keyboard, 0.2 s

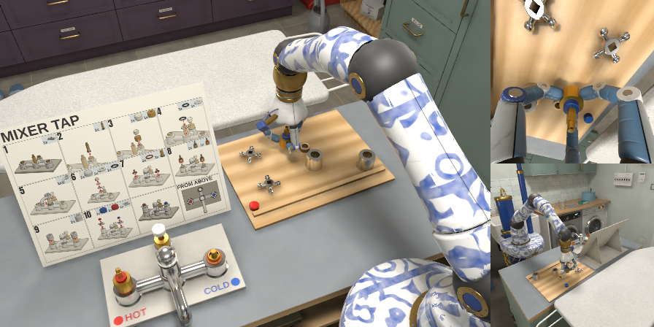R 82 805 817, 0 100 0, -29 0 96, 27, tips 0 -23 132, 19 10 132, -17 10 132. Base. Camera 853, -2 73 68, 100 3 0

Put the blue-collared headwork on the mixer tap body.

> a4 r7 s6 q5 x15
